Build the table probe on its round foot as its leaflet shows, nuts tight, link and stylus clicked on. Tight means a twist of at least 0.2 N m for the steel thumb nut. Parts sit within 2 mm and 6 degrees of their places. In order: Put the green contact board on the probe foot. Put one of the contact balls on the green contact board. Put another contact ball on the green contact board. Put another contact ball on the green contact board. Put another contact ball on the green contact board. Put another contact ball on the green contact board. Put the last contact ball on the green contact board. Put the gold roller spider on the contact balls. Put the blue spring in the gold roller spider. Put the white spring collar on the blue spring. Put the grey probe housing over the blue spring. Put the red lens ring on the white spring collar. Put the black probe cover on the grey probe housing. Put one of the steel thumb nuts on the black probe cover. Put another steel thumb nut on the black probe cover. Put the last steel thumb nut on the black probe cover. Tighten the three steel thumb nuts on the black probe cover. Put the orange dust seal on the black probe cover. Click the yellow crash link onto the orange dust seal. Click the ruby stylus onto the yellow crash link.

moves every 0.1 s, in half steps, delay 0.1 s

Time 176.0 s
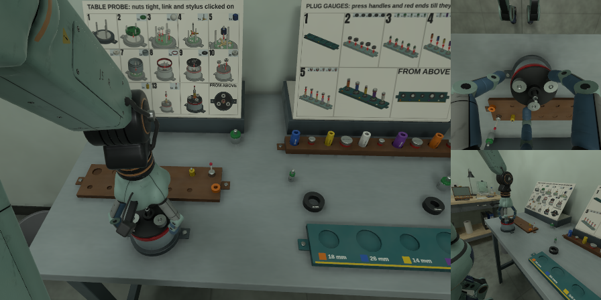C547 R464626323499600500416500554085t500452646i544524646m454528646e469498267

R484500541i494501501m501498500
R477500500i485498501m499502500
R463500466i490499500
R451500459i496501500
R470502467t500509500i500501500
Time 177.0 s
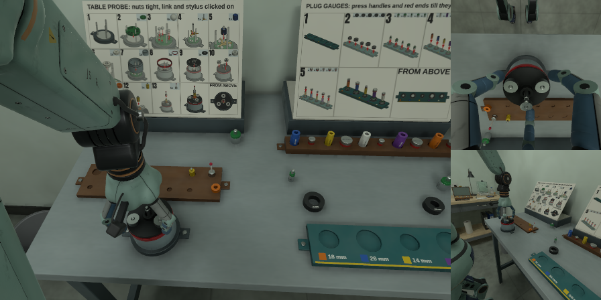C547 R462626322499600500416499554090t500453646i543525646m451538646e469498265

R493500547m508490500
R488500565m503497500
R484500541i494503500m501500500
R479500501i484500501m499502500
R463500469i487499500m499502500
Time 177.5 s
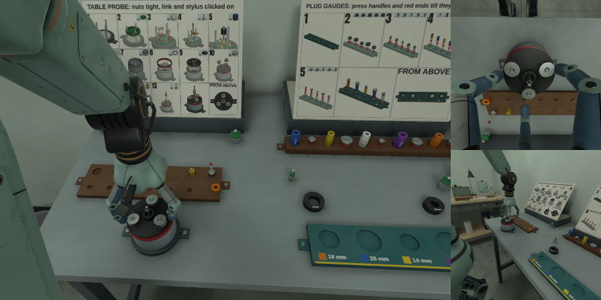C547 R461626331500600499416500554088t500450646i552527646m457523646e468500272

R448498459i491501500
R469500466i498501500
R510500484t500513500i503500500
R547500488t500509500
R562500481
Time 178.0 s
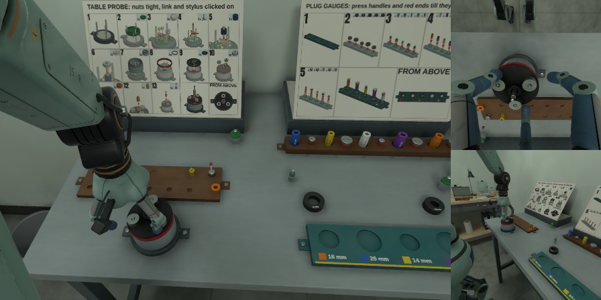C547 R456626323500600500416500554083t500449646i541525646m457525646e467498267

R541502493t500501500m501495500
R508502517t500497500m507489501
R490502547m507491500
R490500564m504493500
R487498541i494503500m500498500
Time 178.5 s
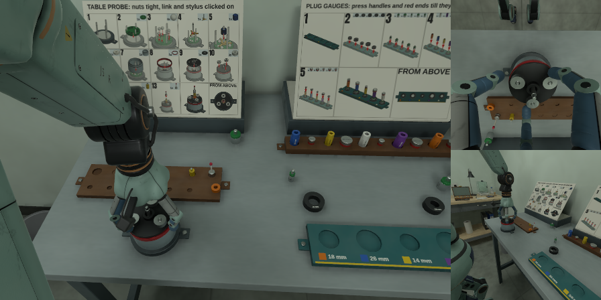C547 R463627325500600499416500554087t500451646i551520646m457526647e469499269

R479498501i484499501m499502500
R465500470i487499500
R452500460i493500500m499502500
R456502464i499501500
Rt500513500i503500500
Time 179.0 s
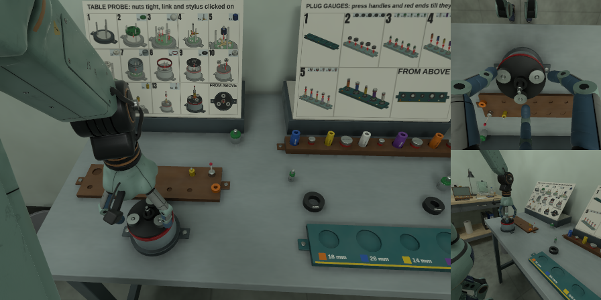C547 R456627326500600500415500553090t500439646i541525646m457524646e467499269

Rt500510500
Rt500503500
R500500500t500499500
hold
R499500501t500498500
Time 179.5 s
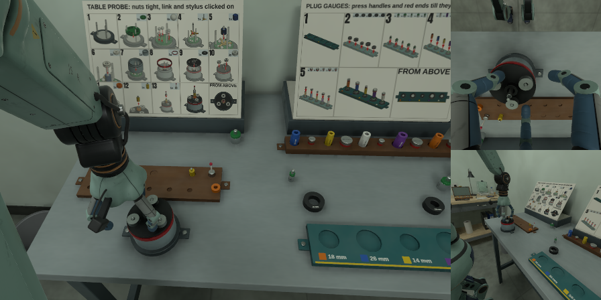C547 R453626324500600500416500554083t500452646i543525646m457525646e466499268

R499500501
hold
Rt500499500
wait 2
R520500497t500499500
R540500492t500499501
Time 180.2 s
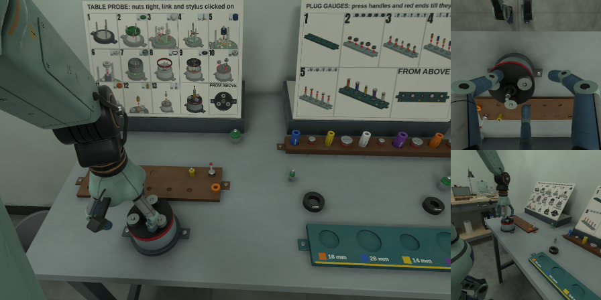C547 R453626324500600500416500554084t500450646i543525646m457525646e466499268

R554500483
R557500480m499499500
R533500499m501492501
R503500523t500501500m508488501
R490502549m507490500
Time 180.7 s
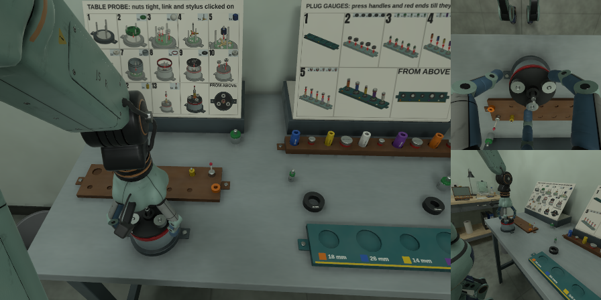C547 R463626322499600500416499554090t500449647i543525646m451531646e469498266

R488502559
R483500531i491503501m500498500
R476500490i487498501m499502500
R462500464i495499500m499503500
R455500460t500502499i499500500
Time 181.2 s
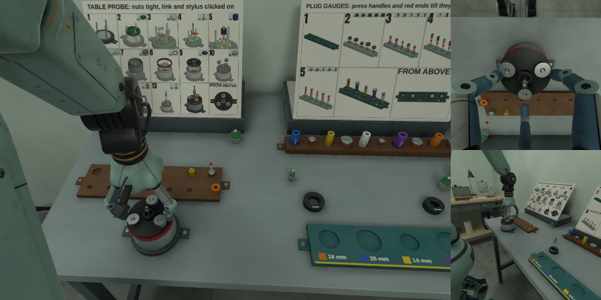C547 R459627330500600500416500554085t500447647i544526647m458523647e467500271

R478500466t500511499i501500500
R517500486t500514499m499501500
R550500485t500509500
R557500480
R533500496t500500501m501493500
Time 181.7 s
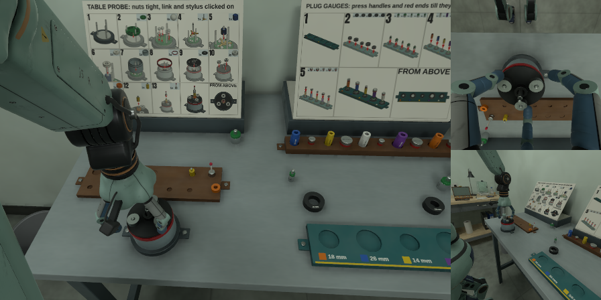C547 R459627323500600500416500554086t500452646i543525647m457534646e468498266

R506500523t500497500m506486501
R494500551t500496500m508488500
R493498561m504492500
R486498534i490504500m500498500
R476500496i482502500m499502500
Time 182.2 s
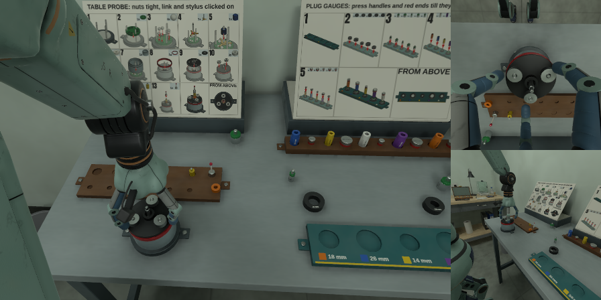C547 R462626329500600499415500553092t500450646i559524646m458523646e468500271

R461500463i489499500
R454500456i498500500
R480500469t500510500m499501500
R521500487t500512500
R551500486t500507500i502500500
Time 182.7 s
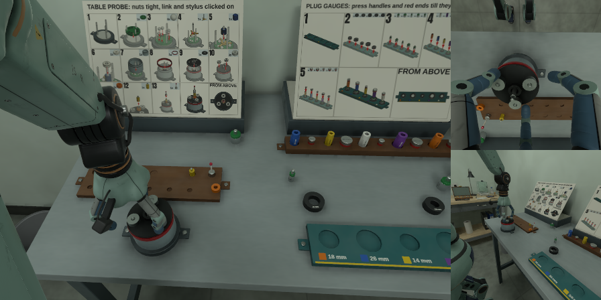C547 R455626323500600500416500554086t500446646i542526646m457525646e467498267

R558498479
R535498496t500499500m500491500
R508500523t500497500m505484501
R493502549m506489500
R487502558m501496500
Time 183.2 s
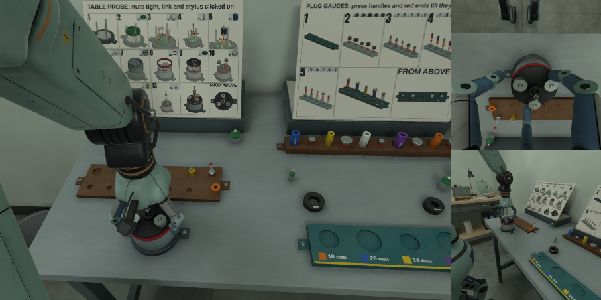C547 R464626323499600500416500554086t500451646i545524646m455528646e469498267

R480502531i492504501m499500500
R472504494i482505502
R459504470i484499501
R448502462i490501500
R458500471t500509500i498501500
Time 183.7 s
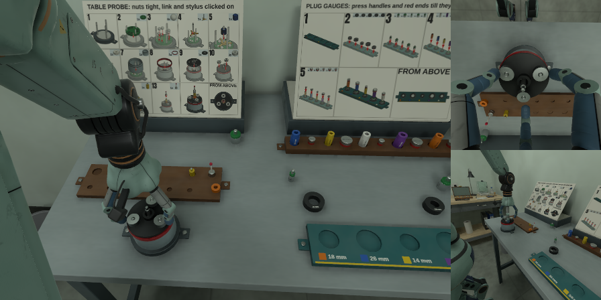C547 R458627327500600499415500553090t500441646i544524647m456525646e467499270

Rt500511500i502501500
Rt500504500
Rt500500501
Rt500499500
Ri501500500
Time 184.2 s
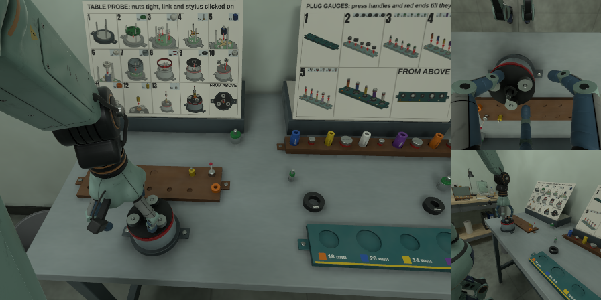C547 R453627324500600500416500554083t500451647i543525647m456525646e466499268

R499494501t500499500
R500482503
R504474501
R511472503
R518474504
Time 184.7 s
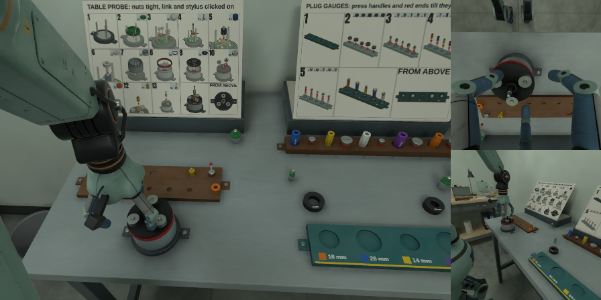C547 R453623324500600500416500554085t500449647i543525647m456525646e467498265

R525482506
R523484509500496500500t500510495i490494493m511494493
R513480516500490500500t500512494
R507482521500484500500t500512493i489494491m511494491
R507496527500478500500t500512491i489493491m511494491
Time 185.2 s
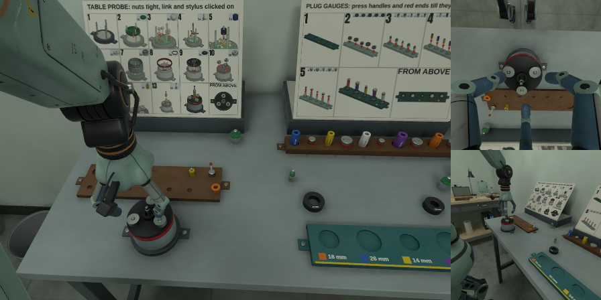C547 R458617326499600500414500551067t500457643i536521642m465520642e468497262

R508512528500476500500t500512491i490494493m510494493
R507526524501480499500i491494496m510494496
R506540517501486499500i494497498
R503548508500490500500t500502499
R503544503t500503500
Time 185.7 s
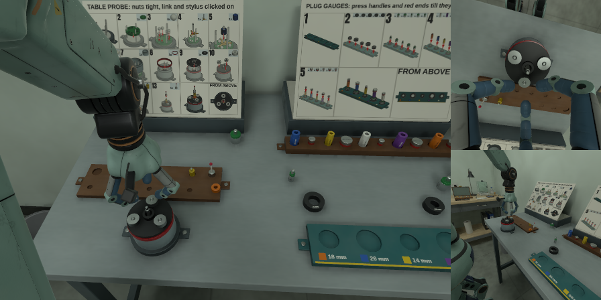C547 R460622333500600500406500535036t500473633i522513633m478512633e468499270

R501532501t500495502i497498498m503498498
R499520499t500504498i490494495m509495495
R499508499t500503499i498499499m503499499
Rt500509496i495497497m505497497
Rt500501501i505503503m495503503
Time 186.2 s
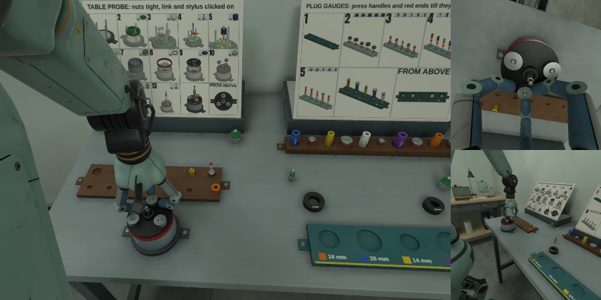C547 R460629333500600500405500532024t500475632i515509630m484509630e467502276

Rm494504503
Rt500498502m493504504
Rm497502501
R501500501m500500499
R503500500m501499499
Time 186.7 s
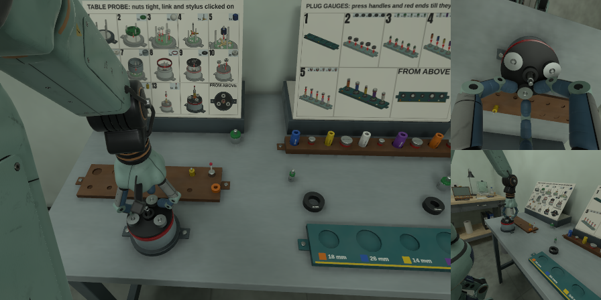C547 R460629333500600500405500533032t500477633i520511632m478513633e467502275

hold
R500500500
hold
hold
R500500500500488500500
R500500500500478500500t500505500i496498500m504498500
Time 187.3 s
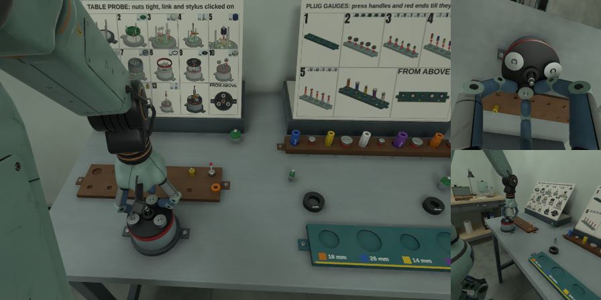C547 R460629333500600500405500531031t500477633i520512632m479512632e467502275

R500500500500484500500
Ri496497500m504498500
Rt500504500i496497500m504498500
Rt500498500i496497500m504498500
Rt500501498i497497498m504498498
Rt500508494i489493491m512493491
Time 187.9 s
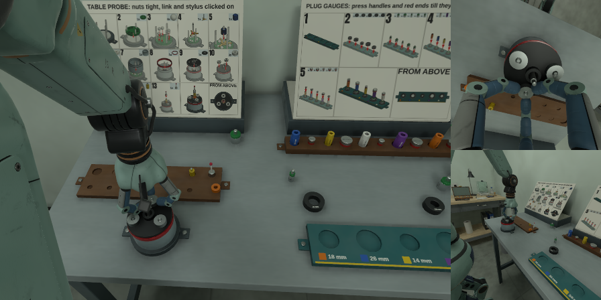C547 R460629333499600500403500522022t500480633i515510633m484509633e467502275

Rt500515490i482489484m518489484
Rt500516490i480488482m520489483
hold
R500500500500506500500t500515490
R500500500500534500500m520488483
R500500500500566500500
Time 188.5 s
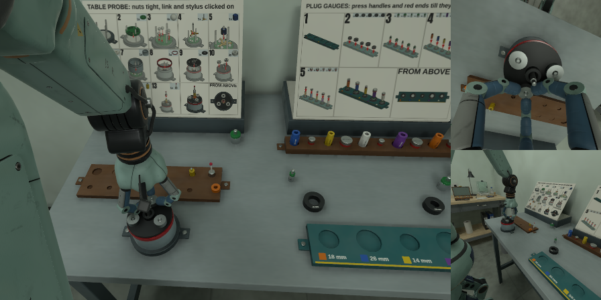C547 R460629333500600500403500524019t500482631i515509632m485509632e467502276

R500500500500582500500
R500500500500580500500t500511493i483492487m514490488
R500500500500550500500t500504498i493497497m505496497
R500500500500518500500t500499500i500501500m499500500
Rt500497500i502502500m497501500
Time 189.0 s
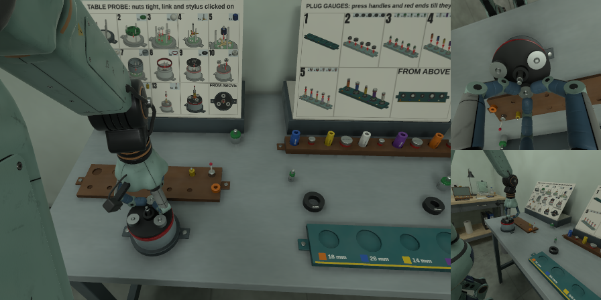C547 R460629333500600500434500575019t500482632i517507632m487510632e467502276

Rt500497500m497501500
hold
hold
Ri500501500m498500500
R500500500501494499500
R499500501500464500500m499500500
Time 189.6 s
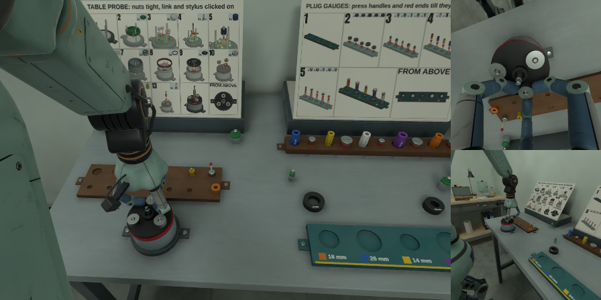C547 R460629333500600500436500576025t500479632i519509632m484512632e467502276

R499500501500432500500
R500500500500418500500i501501500m499500500
R500500500500420500500t500505501i496499501m503497501
R500500500500452500500
R500500500500482500500
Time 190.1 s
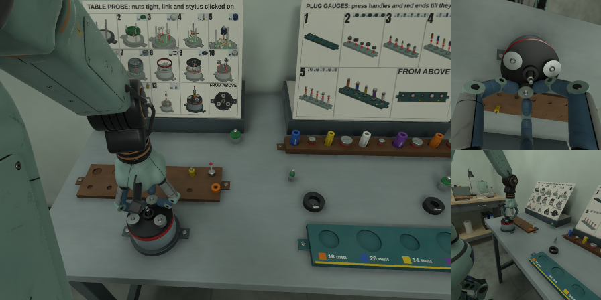C547 R460629333500600500404500530025t500480632i518510632m483511632e467502276

Rt500498500i501500500m504497500
Rt500503497i495496496m505497496
Rt500510493i486491489m513492490
Rt500513492i482490487m515491487
Ri484491488m514492489
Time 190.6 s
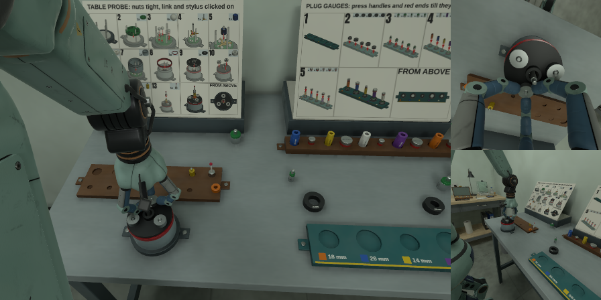C547 R460629333500600500402500522019t500482632i516509632m486508632e467502276

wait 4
R500500500500506500500
R500500500500534500500
R500500500500562500500
R499500499500576500500t500513491i481490486m515489487
R497500500500574500500t500515490i478491484m516486485
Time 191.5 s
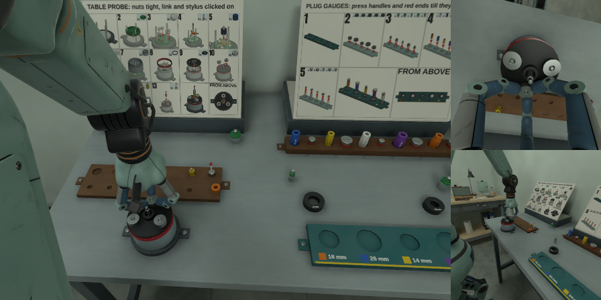C547 R460629333500600500410500544019t500482632i517507632m488511632e467502276

R497500500500546500500t500517489i475492482m517483483
Ri475494482m516481482
Ri475496482
Ri474496482m515480482
Rt500513492i481494487m514486487
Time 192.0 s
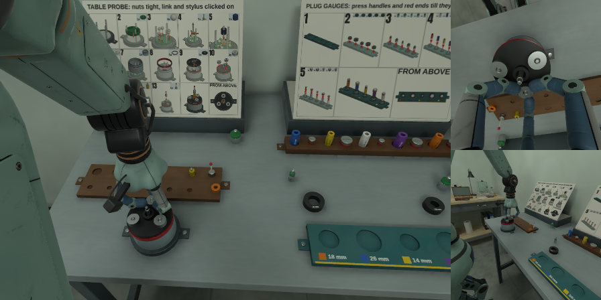C547 R460629333500600500431500573020t500482632i518504632m489513632e467502276

Rt500504498i492499497m505494497
Rt500499500i501500500m499500500
Rt500497500i503502500m497502500
Rt500495500i504503500m496502500
hold
Rm498501500
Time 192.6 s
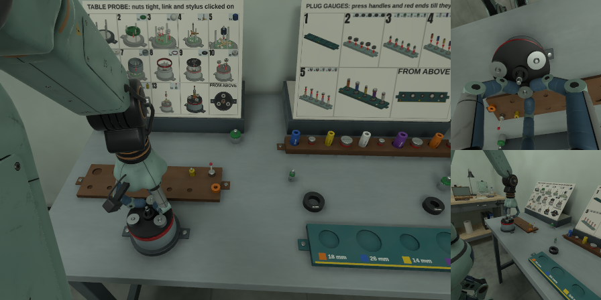C547 R460629333500600500431500573025t500479632i520505632m487515632e467502276

Rt500500499i500502500m497499500
R500498500t500501500i499503500m496498500
R500480500i498504500m496497500
R500462500500498500500t500500501
R493454490501486501500i499502500m499498500
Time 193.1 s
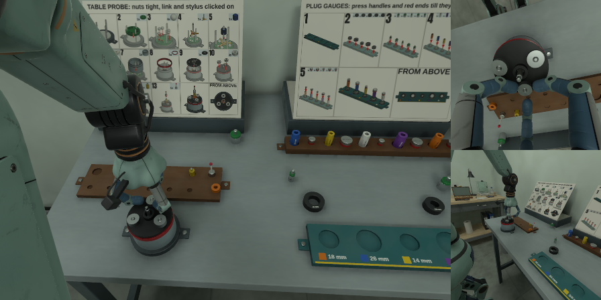C547 R460626333500600500431500573029t500478632i520509633m482513632e467501275

R486460477500472500500
R480472469500462500500i500501500
R478484466500456500500
R478496463500454500500
R479508467500460500500
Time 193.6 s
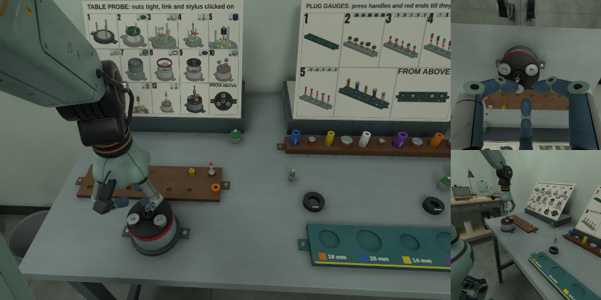C547 R456618326500600501412500548029t500477633i520511633m481511632e468497264

R487530479499474501500
R496552493497488500500
R500550500
R500534500
R500518497
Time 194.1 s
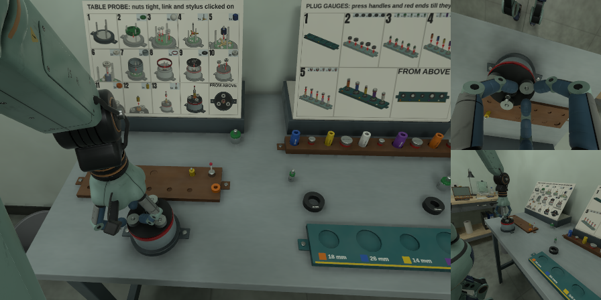C547 R453628323500600499405500532029t500477633i520511633m481511632e466499268

hold
hold
hold
R499504496501488501500
R499504493501480501500t500505500i496498500m504498500
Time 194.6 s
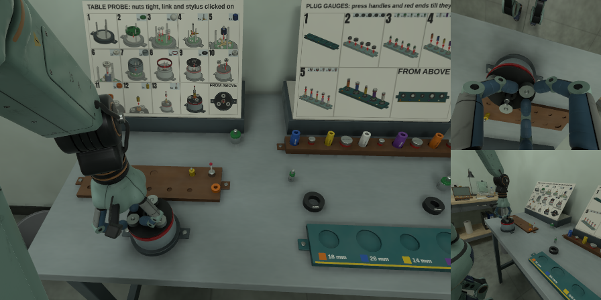C547 R453629322501600499405501531029t500478632i520511633m481511632e466499269

R499504496501486501500
R499504499500494503500i496498500m504497500
Rt500504500i495497500m499500500
Rt500504500
Rt500501499i496498498m505498498
